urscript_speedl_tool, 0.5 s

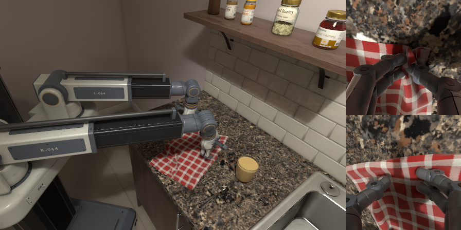R 194 718 668, 25 93 29, -60 38 -70, 36, tips 0 -27 146, 12 26 146, -12 26 146. L 98 726 816, 0 100 -1, 55 1 83, 0, tips 0 11 145, 12 -3 146, -12 -4 146. Camera 744, 1 61 79, 100 -2 0

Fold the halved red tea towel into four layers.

speedl(in_tool([-0.003, 0.020, -0.006, -0.02, 0.00, 0.01]), a=5) # right
rq_move(174) # right
set_thumb([0.000, 0.000, 0.000]) # right
set_index([0.000, 0.000, 0.000]) # right
set_middle([0.000, 0.000, 0.002]) # right
speedl(in_tool([0.002, -0.013, -0.016, 0.01, 0.00, 0.05]), a=5) # left
rq_move(255) # left
set_thumb([0.000, -0.037, -0.028]) # left
set_index([0.000, 0.027, -0.017]) # left
set_middle([0.000, 0.030, -0.020]) # left
